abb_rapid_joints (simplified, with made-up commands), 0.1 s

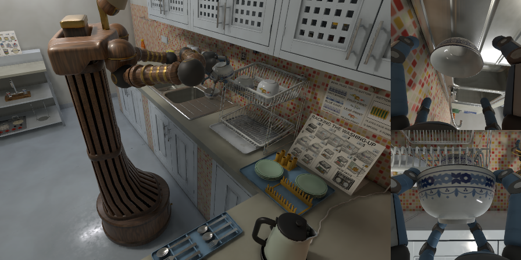R joints 60 103 -84 143 36 -67 42, 681 -130 511, 88 23 -41, 10 76 65, 123, tips 0 -101 177, 100 4 178, 0 42 179, -39 5 179. L joints 32 72 -83 53 45 -96 82, 866 454 133, -1 47 -88, -48 -78 -41, 190, tips 0 105 179, 105 0 179, 0 -105 179, -105 0 179. Torso joints 405. Base. Camera 78 -1462 980, 25 80 -54, 95 -31 0
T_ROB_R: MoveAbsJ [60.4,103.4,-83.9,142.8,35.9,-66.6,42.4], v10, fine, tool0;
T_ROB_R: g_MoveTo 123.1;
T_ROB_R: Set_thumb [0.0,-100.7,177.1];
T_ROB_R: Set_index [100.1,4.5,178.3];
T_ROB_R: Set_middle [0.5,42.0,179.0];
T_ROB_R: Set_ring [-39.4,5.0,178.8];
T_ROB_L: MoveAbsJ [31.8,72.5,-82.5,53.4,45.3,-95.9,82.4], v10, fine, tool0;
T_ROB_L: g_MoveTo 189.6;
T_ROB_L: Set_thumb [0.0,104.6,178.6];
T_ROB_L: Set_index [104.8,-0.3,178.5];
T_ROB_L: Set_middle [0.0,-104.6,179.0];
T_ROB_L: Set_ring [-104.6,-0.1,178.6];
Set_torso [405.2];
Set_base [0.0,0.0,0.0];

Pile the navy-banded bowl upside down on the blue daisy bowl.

T_ROB_R: MoveAbsJ [58.2,101.8,-85.4,139.8,32.6,-66.1,41.9], v150, fine, tool0;
T_ROB_R: g_MoveTo 108.5;
T_ROB_R: Set_thumb [0.0,-68.7,180.7];
T_ROB_R: Set_index [66.0,5.8,181.3];
T_ROB_R: Set_middle [4.4,8.5,162.1];
T_ROB_R: Set_ring [-11.4,-0.5,166.0];
T_ROB_L: MoveAbsJ [31.6,71.7,-82.1,51.1,45.4,-94.2,81.0], v100, fine, tool0;
T_ROB_L: g_MoveTo 181.3;
T_ROB_L: Set_thumb [0.0,100.6,179.6];
T_ROB_L: Set_index [98.8,-0.3,179.5];
T_ROB_L: Set_middle [0.0,-99.6,180.0];
T_ROB_L: Set_ring [-98.6,-0.1,179.6];
Set_base [-0.1,-0.1,0.0];
